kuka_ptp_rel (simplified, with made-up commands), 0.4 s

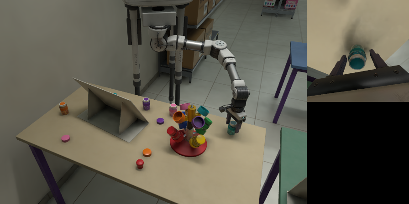R joints -79 87 103 81 91 76 -109, 696 362 49, 0 0 -100, -96 -28 0, 69. Torso joints 682. Base. Camera 1608 -149 926, -80 6 -59, 9 100 -2

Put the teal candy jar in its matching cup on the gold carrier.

PTP_REL {A1 0.10, A2 -0.20, A3 0.21, A4 -0.15, A5 0.13, A6 -0.23, A7 0.01}
GRIP(29.5)
